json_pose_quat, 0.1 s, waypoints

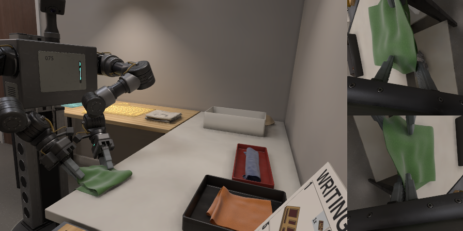R 499 -186 798, 60 34 -73, 73 15 67, 4. L 501 -72 779, 69 -26 -68, -64 24 -73, 48. Base. Camera 1117 -581 1161, -55 81 -22, 82 57 5
{"right": {"position": [0.499, -0.186, 0.798], "rotation": [0.147, 0.555, 0.745, 0.339], "gripper": 0.004}, "left": {"position": [0.501, -0.072, 0.779], "rotation": [0.228, -0.523, 0.753, -0.328], "gripper": 0.048}, "base": [0.000, 0.000, 0.000]}

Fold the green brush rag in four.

{"right": {"position": [0.500, -0.186, 0.798], "rotation": [0.148, 0.554, 0.747, 0.336], "gripper": 0.000}, "left": {"position": [0.499, -0.070, 0.780], "rotation": [0.228, -0.524, 0.752, -0.330]}, "base": [-0.001, 0.000, 0.000]}
